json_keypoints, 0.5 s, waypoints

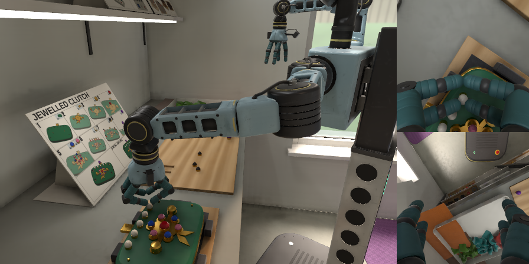R 365 -247 327, 0 0 -100, 0 100 0, 112, tips 19 -66 131, 19 66 131, -19 66 131, -19 -66 131. L 295 626 59, 12 -7 -99, -49 -87 0, 0, tips 19 8 108, 19 -7 108, -19 -10 107, -19 10 107. Base. Camera -167 1001 476, 58 -73 -36, -78 -62 0
{"right": {"points": [365.3, -247.4, 447.0, 365.1, -313.2, 327.0, 365.1, -181.5, 327.0], "thumb": [18.6, -65.8, 131.2], "index": [18.6, 65.7, 131.2], "middle": [-18.6, 65.7, 131.2], "ring": [-18.6, -65.7, 131.2]}, "left": {"points": [280.4, 633.5, 178.0, 290.1, 616.8, 59.2, 300.0, 634.2, 59.2], "thumb": [18.6, 7.6, 108.0], "index": [18.6, -7.0, 108.0], "middle": [-18.6, -10.1, 107.4], "ring": [-18.6, 10.4, 107.5]}, "base": [0.0, 0.0, 0.000]}

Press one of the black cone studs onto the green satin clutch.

{"right": {"points": [365.3, -247.7, 447.0, 365.0, -313.3, 326.9, 365.0, -181.6, 327.1]}, "left": {"points": [304.7, 598.3, 209.5, 312.5, 573.2, 90.6, 327.9, 611.5, 90.7], "thumb": [18.6, 18.6, 109.0], "index": [18.6, -19.0, 109.0], "middle": [-18.6, -19.1, 109.4], "ring": [-18.6, 19.4, 109.5]}, "base": [-0.1, 0.1, 0.000]}
